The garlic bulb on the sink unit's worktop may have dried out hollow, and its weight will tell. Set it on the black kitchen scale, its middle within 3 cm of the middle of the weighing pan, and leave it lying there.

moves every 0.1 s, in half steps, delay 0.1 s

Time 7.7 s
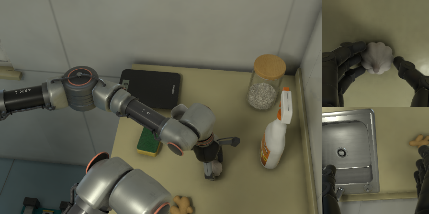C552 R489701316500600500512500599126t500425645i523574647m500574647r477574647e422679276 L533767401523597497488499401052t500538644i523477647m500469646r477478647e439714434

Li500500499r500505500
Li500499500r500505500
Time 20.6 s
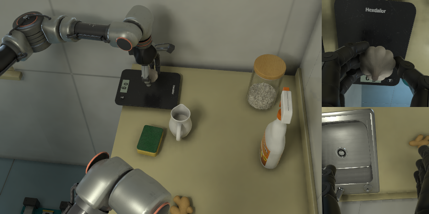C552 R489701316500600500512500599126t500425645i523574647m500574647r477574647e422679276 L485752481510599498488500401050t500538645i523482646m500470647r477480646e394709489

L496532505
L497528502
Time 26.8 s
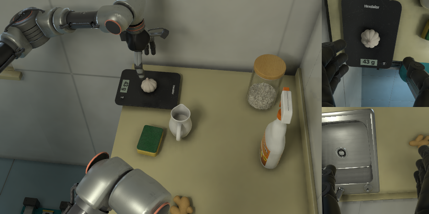C552 R489701316500600500512500599126t500425645i523574647m500574647r477574647e422679276 L481732477511599499488500401090t500555645i523447647m500447647r477447647e394704490

L497476482
L498484487
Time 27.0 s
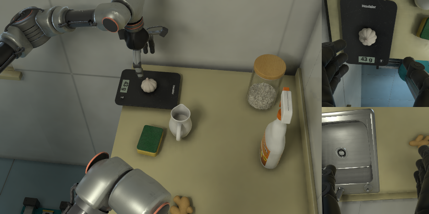C552 R489701316500600500512500599126t500425645i523574647m500574647r477574647e422679276 L480728475511599499488500401090t500555645i523447647m500447647r477447647e395703489

hold
hold
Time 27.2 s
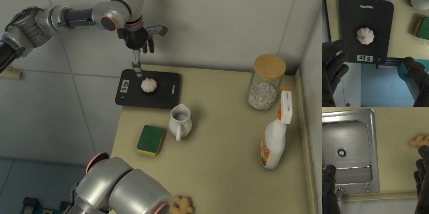C552 R489701316500600500512500599126t500425645i523574647m500574647r477574647e422679276 L480726474510599499488500401090t500555645i523447647m500447647r477447647e395703489

hold
L500500500
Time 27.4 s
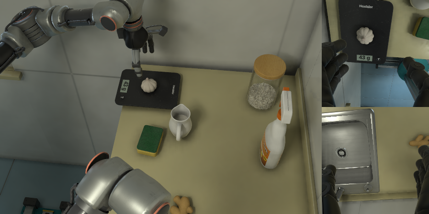C552 R489701316500600500512500599126t500425645i523574647m500574647r477574647e422679276 L480726473510599499488500401090t500555645i523447647m500447647r477447647e396703489

hold
hold
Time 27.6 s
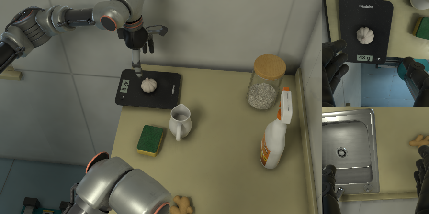C552 R489701316500600500512500599126t500425645i523574647m500574647r477574647e422679276 L480726473510599499488500401090t500555645i523447647m500447647r477447647e396703489

hold
hold
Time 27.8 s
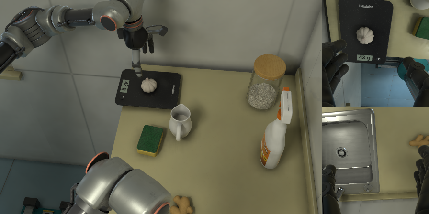C552 R489701316500600500512500599126t500425645i523574647m500574647r477574647e422679276 L480726473510599499488500401090t500555645i523447647m500447647r477447647e396703489

hold
hold
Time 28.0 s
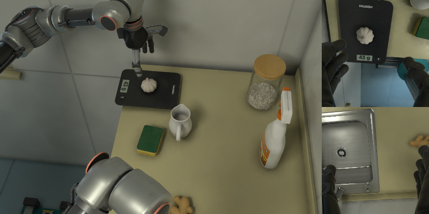C552 R489701316500600500512500599126t500425645i523574647m500574647r477574647e422679276 L480726473510599499488500401090t500555645i523447647m500447647r477447647e396703489

done
